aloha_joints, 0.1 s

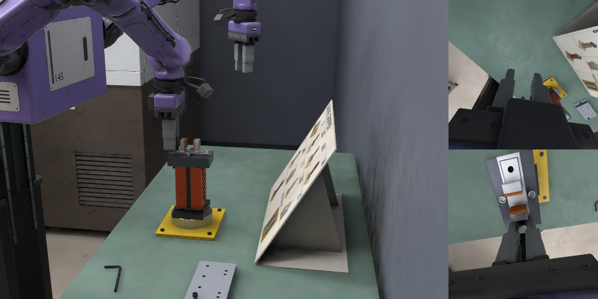R joints 124 12 57 114 97 67 59, 372 2 204, 0 0 -100, 13 -99 0, 14. L joints 147 65 40 109 78 106 -134, 459 338 331, 0 0 -100, 72 -69 0, 28. Torso joints 823. Base. Camera 838 -1147 593, -27 91 -31, 96 28 0
[2.566, 1.135, 0.703, 1.902, 1.357, 1.850, -2.333, 0.30, 2.156, 0.207, 0.996, 1.987, 1.685, 1.166, 1.029, 0.14, 0.823, 0.000, 0.000, 0.000]

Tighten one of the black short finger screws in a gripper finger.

[2.567, 1.135, 0.703, 1.903, 1.356, 1.851, -2.333, 0.30, 2.145, 0.230, 0.999, 1.992, 1.663, 1.181, 0.461, 0.14, 0.823, 0.000, 0.000, 0.000]
